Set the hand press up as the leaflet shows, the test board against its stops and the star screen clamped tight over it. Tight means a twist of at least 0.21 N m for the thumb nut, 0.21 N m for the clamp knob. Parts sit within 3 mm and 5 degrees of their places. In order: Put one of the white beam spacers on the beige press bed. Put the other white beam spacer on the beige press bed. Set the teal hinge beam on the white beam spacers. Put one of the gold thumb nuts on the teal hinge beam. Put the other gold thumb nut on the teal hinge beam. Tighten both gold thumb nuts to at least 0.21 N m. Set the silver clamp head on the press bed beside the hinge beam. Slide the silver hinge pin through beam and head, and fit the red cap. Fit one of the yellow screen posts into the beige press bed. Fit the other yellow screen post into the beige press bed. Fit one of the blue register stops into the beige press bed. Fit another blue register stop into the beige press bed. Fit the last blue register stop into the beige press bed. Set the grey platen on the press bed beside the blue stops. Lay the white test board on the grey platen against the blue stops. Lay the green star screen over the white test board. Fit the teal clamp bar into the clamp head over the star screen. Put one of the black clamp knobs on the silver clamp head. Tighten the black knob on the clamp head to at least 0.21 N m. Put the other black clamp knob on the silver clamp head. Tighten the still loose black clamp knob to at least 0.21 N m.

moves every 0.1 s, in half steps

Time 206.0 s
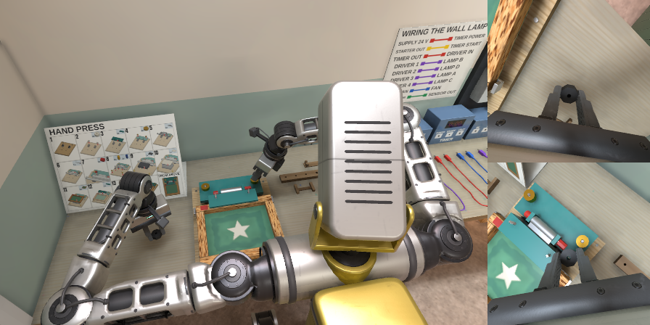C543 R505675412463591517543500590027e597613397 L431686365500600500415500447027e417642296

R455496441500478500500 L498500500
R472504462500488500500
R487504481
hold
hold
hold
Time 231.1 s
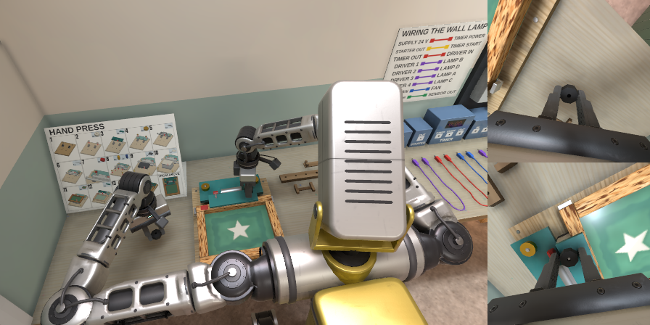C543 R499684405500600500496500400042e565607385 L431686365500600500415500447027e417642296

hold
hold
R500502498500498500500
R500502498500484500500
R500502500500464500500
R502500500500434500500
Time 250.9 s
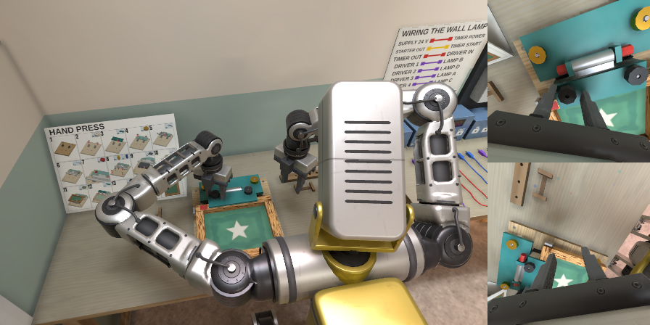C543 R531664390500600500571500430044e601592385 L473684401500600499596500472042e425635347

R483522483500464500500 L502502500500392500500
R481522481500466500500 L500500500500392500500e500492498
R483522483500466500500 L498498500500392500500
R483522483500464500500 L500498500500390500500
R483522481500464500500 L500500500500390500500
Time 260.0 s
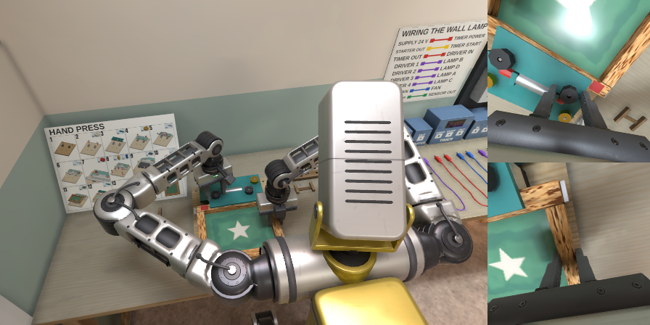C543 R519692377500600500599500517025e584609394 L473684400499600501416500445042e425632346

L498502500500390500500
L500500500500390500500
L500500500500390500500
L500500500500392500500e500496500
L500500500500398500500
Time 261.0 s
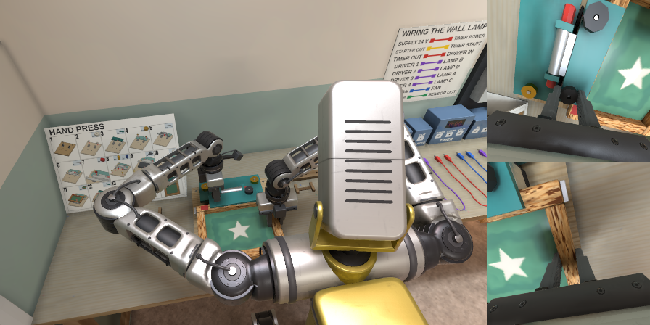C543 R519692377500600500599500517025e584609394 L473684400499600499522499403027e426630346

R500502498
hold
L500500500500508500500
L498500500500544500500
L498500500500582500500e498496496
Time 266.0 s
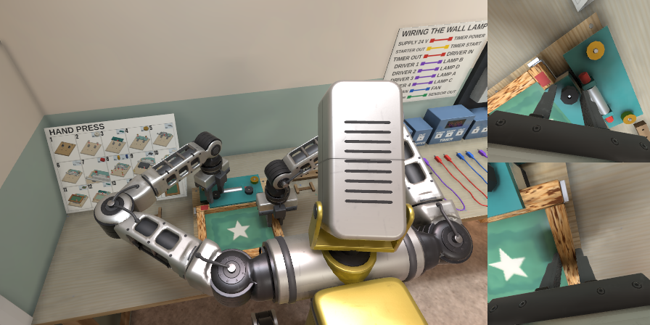C543 R519692377500600500599500517025e584609394 L472684400501600500551500586042e425635346

L500500500500390500500
L500502500500390500500e502492500
L500500500500392500500
L500498500500392500500
L500498500500390500500
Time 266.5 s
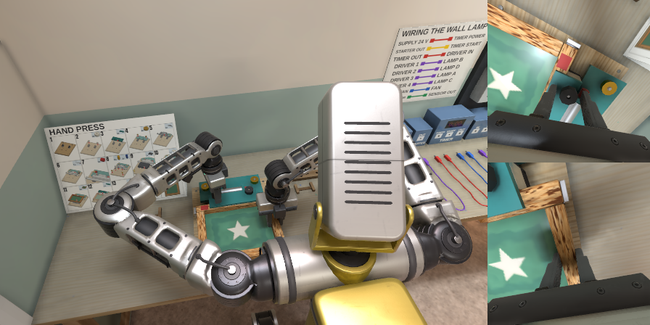C543 R519692377500600500599500517025e584609394 L472684400500600501453500588042e425633346

L500500500500390500500e500494500
L500500500500390500500
L500500500500390498500
L500502500500392498500
L500500500500392500500e502490500
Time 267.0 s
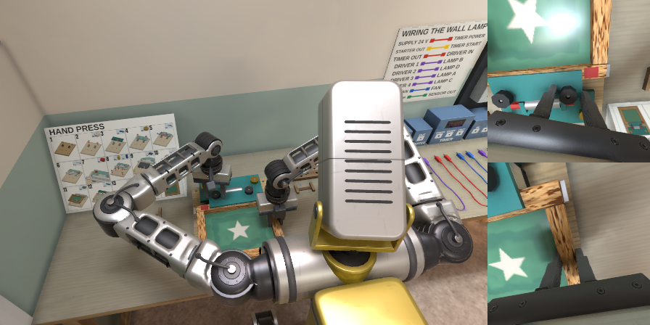C543 R519692377500600500599500517025e584609394 L472684400500600501400500505042e425633346

L500500500500390500500
L502500500500390500500
L500500500500390500500
L500500500500390500500e500496500
L500500500500390500500
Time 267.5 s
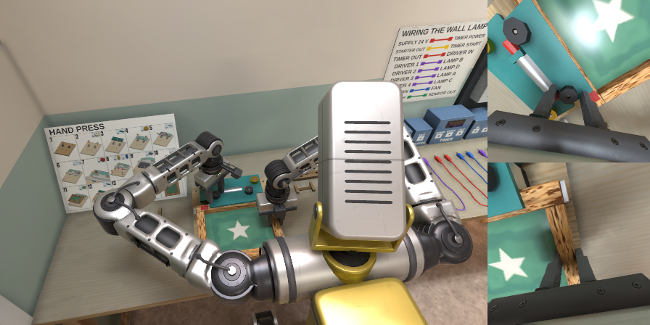C543 R519692377500600500599500517025e584609394 L473684400499600500445500417042e425631346

L500498500500392500500
L500500500500392500500e500492498
L500500500500398500500
L500500500500436500500
hold
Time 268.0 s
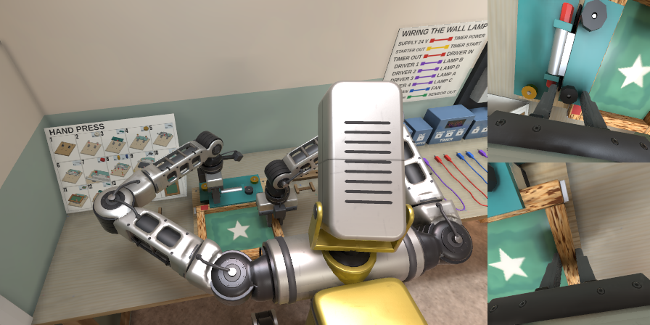C543 R519692377500600500599500517025e584609394 L473684400499600499521500402042e426630346

L500500500500496500500
L500500500500500500474
hold
hold
hold
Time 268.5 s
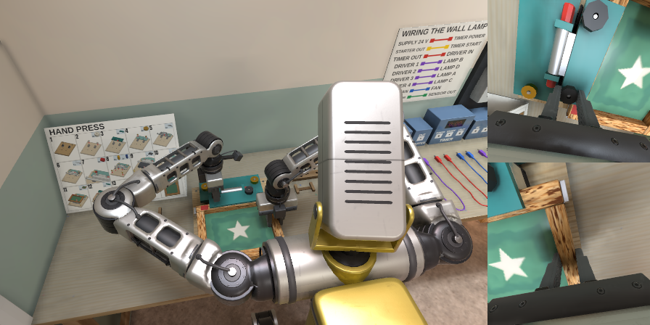C543 R519692377500600500599500517025e584609394 L473684400499600499521500402027e426630346

L500500500500506500500
L500500500500544500500
L500500500500584500500
L500500500500600500500e498500498
L500500500500604500500
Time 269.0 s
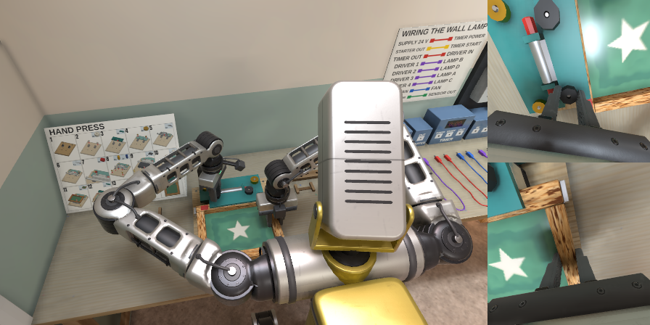C543 R519692377500600500599500517025e584609394 L473684400499600500461500408027e426631346

L500500500500604500500
L500500500500604500500
L500500500500604500500e498502498
L500500500500604500500
L500500500500604500500
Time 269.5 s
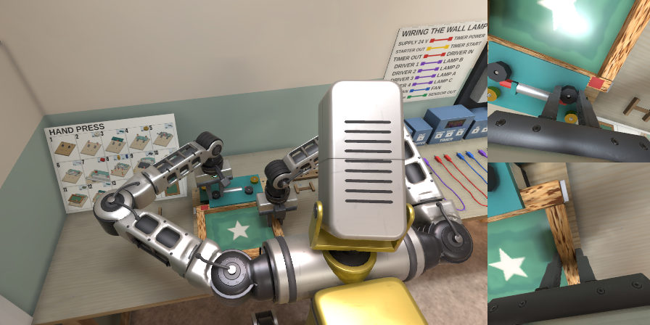C543 R519692377500600500599500517025e584609394 L473684400500600501402500481027e425632346

L500500500500606500500
L500500500500606500500e500502500
L500500500500604500500
L500500500500604500500
L500500500500604500500e500500500
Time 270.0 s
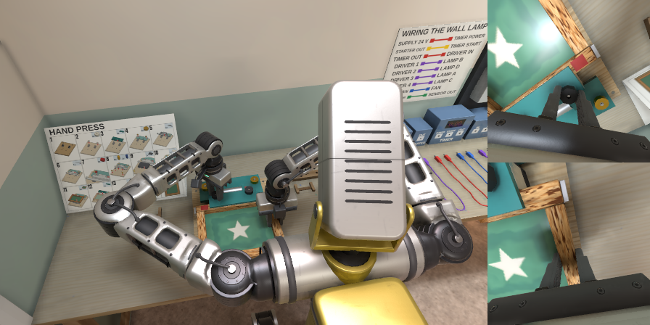C543 R519692377500600500599500517025e584609394 L473684400501600501430500571027e425633346

L498500500500604500500
L498500500500604500500
L498500500500604500500
L498498500500604500500e500500500
L498498500500604500500
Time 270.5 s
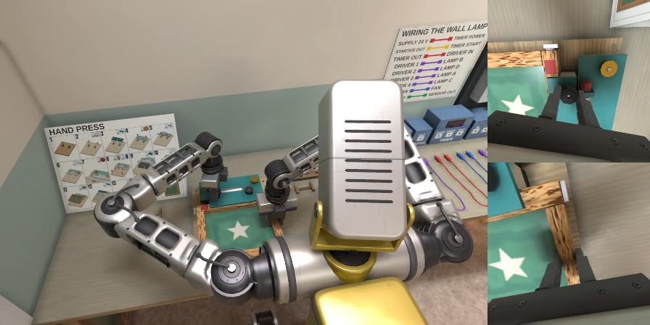C543 R519692377500600500599500517025e584609394 L472684400501600500520500598027e425634346

L498498500500604500500
L498500500500606500500
L500500500500606500500e502498502
L500498500500604500500
L500498500500604500500
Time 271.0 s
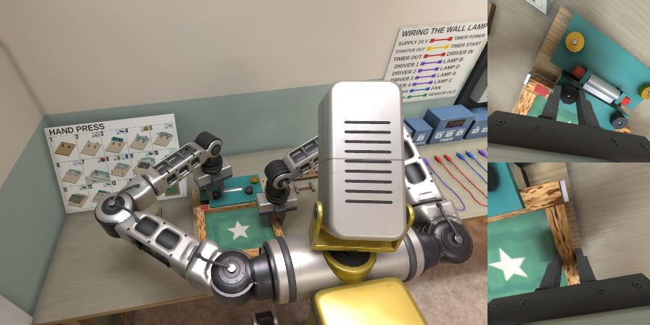C543 R519692377500600500599500517025e584609394 L473684401501600499593500537027e425635346

L500498500500604500500
L500498500500604500500e500498500
L500498500500604500500
L500498500500598500500
L500498500500562500500
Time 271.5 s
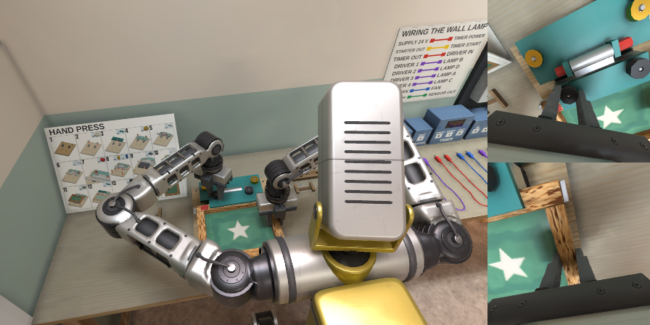C543 R519692377500600500599500517025e584609394 L473684401500600499586500449027e425636347

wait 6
L500496500
hold
hold
L500496500500500500515
hold
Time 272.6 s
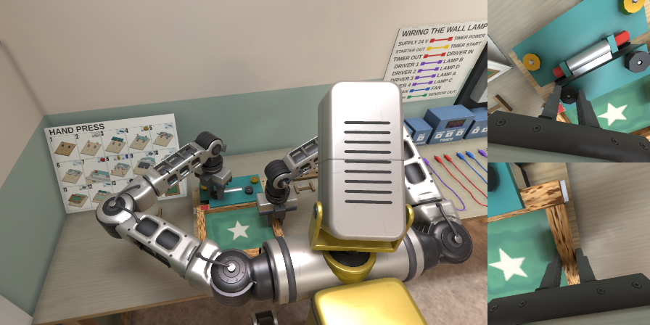C543 R519692377500600500599500517025e584609394 L473684401500600499584500446040e425636347

hold
hold
L500502500500492500500
L500504500500478500500
L500504498500450500500
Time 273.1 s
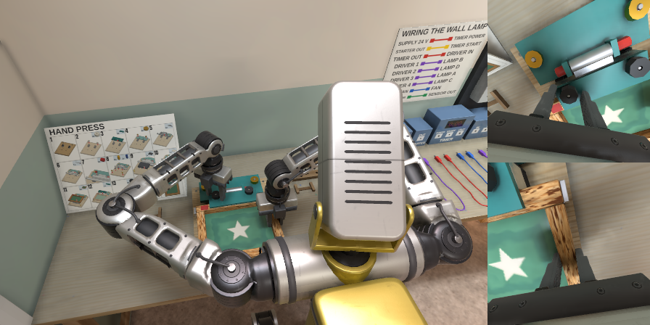C543 R519692377500600500599500517025e584609394 L473684401500600499590500457042e425636347

L500502498500418500500e498492496
L500500500500398500500
L500498500500392500500
L500500500500390500500
L500500500500390500500
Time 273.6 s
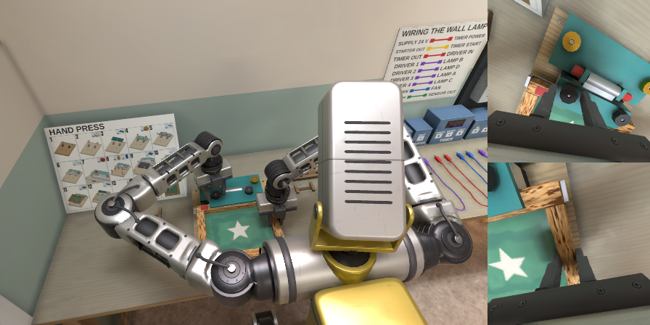C543 R519692377500600500599500517025e584609394 L473684401501600500587500549042e425635346

L500500500500392500500e500490498
L500500500500392500500
L500500500500390500500
L500500498498390500500
L500500498500390500500
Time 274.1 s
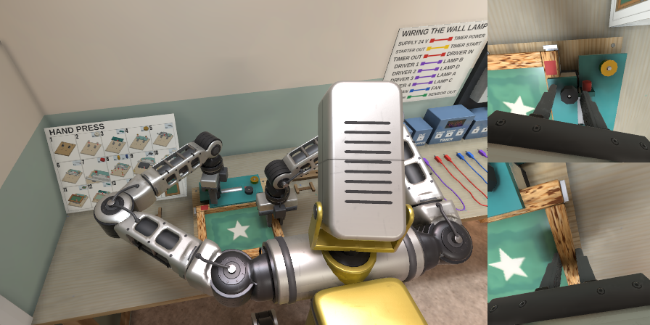C543 R519692377500600500599500517025e584609394 L472684400501600500502500600042e425634346

L500500500500390500500e500490498
L500500502500390500500
L500498502500392500500
L500500500500392500500
L500500500500390500500
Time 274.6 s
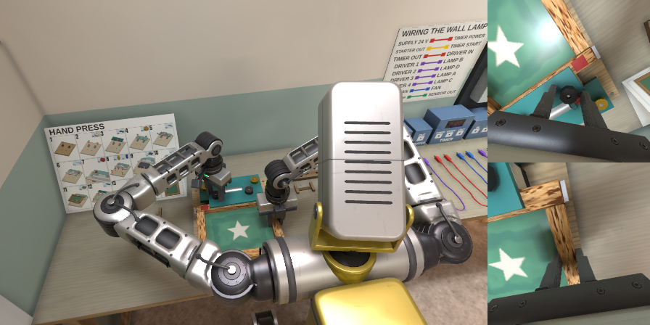C543 R519692377500600500599500517025e584609394 L472684400500600501416500554042e425633346

L500500500500390500500e502494502
L500500500500390500500
L500500500500390498500
L500500500500392498500e502492500
L500500500500392500500
